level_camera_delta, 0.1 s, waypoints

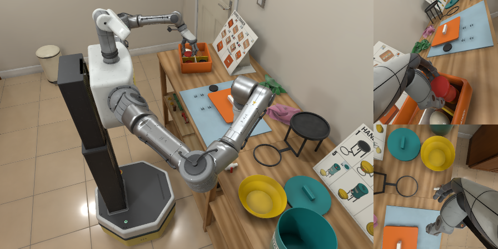R 245 785 789, 17 68 71, -5 73 -68, 68, tips 12 8 134, 26 93 136, 7 93 135, -11 43 71. L 20 938 1565, 0 100 -1, -83 1 56, 53, tips 12 -13 134, 26 -82 135, 7 -81 135, -11 -46 62. Base. Camera 1919, 0 72 69, 100 0 0

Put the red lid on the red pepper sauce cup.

R500500500500500500501t500499500m500499500r500500500 L500499499500500500485t500493499i500503500m500505499r500500500 B500500500
